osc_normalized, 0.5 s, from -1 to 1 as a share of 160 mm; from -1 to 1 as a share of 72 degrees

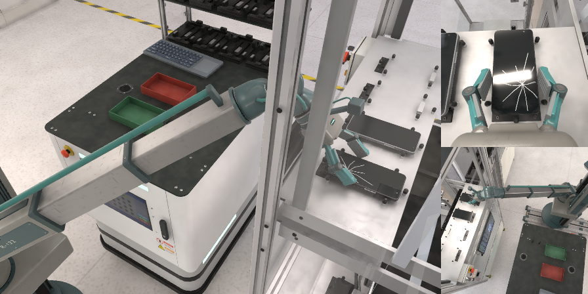R 864 499 354, 77 0 -64, 0 -100 0, 75. Base. Camera 916 -107 954, -37 60 -71, 85 52 -1

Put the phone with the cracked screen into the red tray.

[0.000, 0.000, 0.097, 0.000, 0.000, 0.000, -0.25, 0.000, 0.000, 0.000]
